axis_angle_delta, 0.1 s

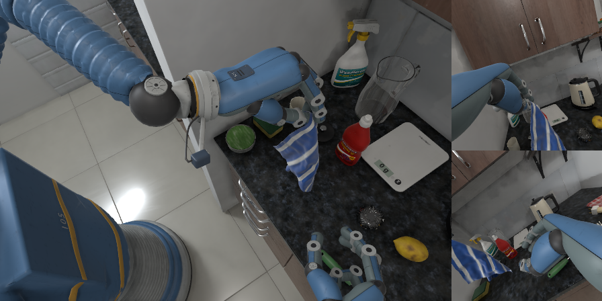R 705 -439 182, 45 78 -43, 87 -50 0, 38, tips 27 43 198, 42 106 200, 11 107 199, -18 64 107. L 773 -223 370, 53 -26 -81, -84 -2 -54, 0, tips 28 -68 199, 43 -86 201, 10 -81 199, -19 -69 90. Camera 488 -458 865, 17 46 -87, 85 -52 -10

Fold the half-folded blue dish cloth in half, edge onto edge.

right position: 0.0 0.0 0.0; rotation: -0.77 0.42 0.47 0.1; gripper: 3.8; thumb: 0.0 0.0 0.0; index: 0.0 0.1 0.0; middle: 0.0 0.1 0.0; ring: 0.0 0.0 -0.1
left position: 0.2 0.2 0.1; rotation: -0.72 0.10 0.68 12.4; thumb: 0.3 -3.5 -1.5; index: -0.5 1.9 -0.8; middle: -0.1 1.5 -0.8; ring: 0.0 0.0 0.0
